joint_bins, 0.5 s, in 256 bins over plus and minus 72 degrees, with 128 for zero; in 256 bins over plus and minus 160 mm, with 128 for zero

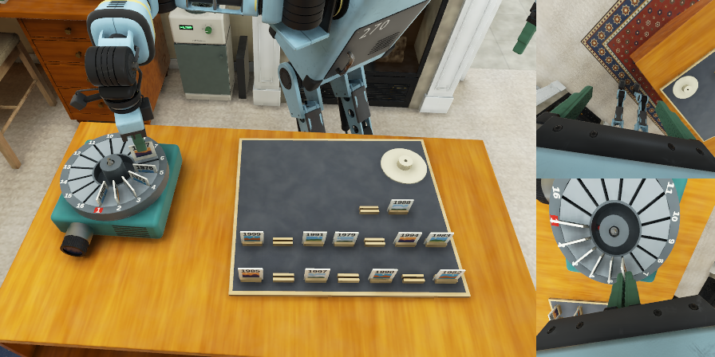R joints 107 134 -83 100 -86 92 -107, 88 -706 160, -1 0 -100, -96 27 1, 2. L joints 125 37 -74 113 108 -106 81, 407 145 284, 0 0 -100, 0 -100 0, 110. Torso joints 437. Base. Camera 736 -804 818, -50 34 -80, 56 83 0

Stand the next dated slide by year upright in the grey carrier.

128 128 126 129 127 126 128 0 128 128 128 128 128 128 128 255 128 128 128 128
